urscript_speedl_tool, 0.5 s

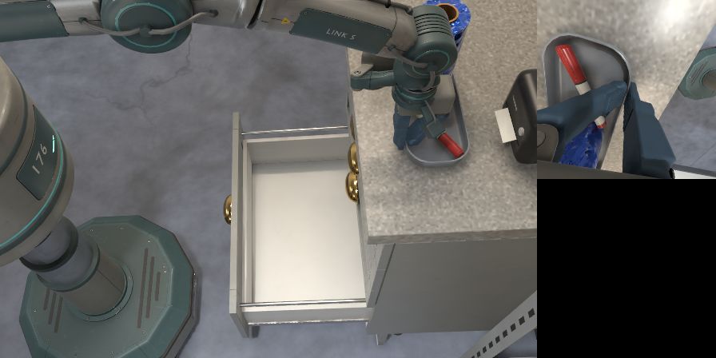R 173 836 531, 1 100 0, -100 1 -1, 2. Camera 1721, -7 87 48, 100 8 0

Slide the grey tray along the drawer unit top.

speedl(in_tool([-0.024, 0.048, -0.004, 0.00, 0.01, 0.35]), a=5)
rq_move(255)
